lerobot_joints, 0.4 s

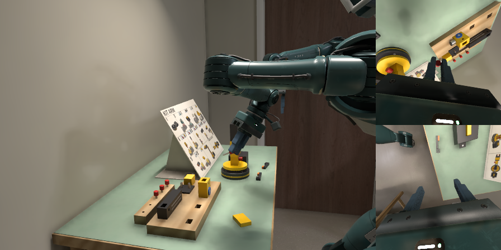R joints 121 56 -119 109 -75 82 -60, 432 -269 981, 0 0 -100, 95 31 0, 74. L joints 94 17 -106 112 67 -101 75, 428 90 899, 38 39 -84, 25 83 50, 14. Torso joints 361. Base. Camera 3 923 1164, 58 -79 -18, -81 -58 -5
{"right_j1.pos": 120.7, "right_j2.pos": 56.1, "right_j3.pos": -118.7, "right_j4.pos": 109.0, "right_j5.pos": -75.2, "right_j6.pos": 82.3, "right_j7.pos": -60.1, "right_grip.pos": 67, "left_j1.pos": 93.8, "left_j2.pos": 16.6, "left_j3.pos": -105.6, "left_j4.pos": 111.5, "left_j5.pos": 67.2, "left_j6.pos": -101.1, "left_j7.pos": 74.9, "left_grip.pos": 12, "t1.pos": 360.9, "forward.pos": 0.0, "left.pos": 0.0, "turn_left.pos": 0.0}

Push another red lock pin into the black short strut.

{"right_j1.pos": 120.6, "right_j2.pos": 56.2, "right_j3.pos": -118.8, "right_j4.pos": 109.1, "right_j5.pos": -75.3, "right_j6.pos": 82.2, "right_j7.pos": -60.1, "right_grip.pos": 67, "left_j1.pos": 96.6, "left_j2.pos": 1.4, "left_j3.pos": -110.4, "left_j4.pos": 107.3, "left_j5.pos": 67.1, "left_j6.pos": -99.6, "left_j7.pos": 101.5, "left_grip.pos": 0, "t1.pos": 362.0, "forward.pos": 0.1, "left.pos": 0.0, "turn_left.pos": 0.0}
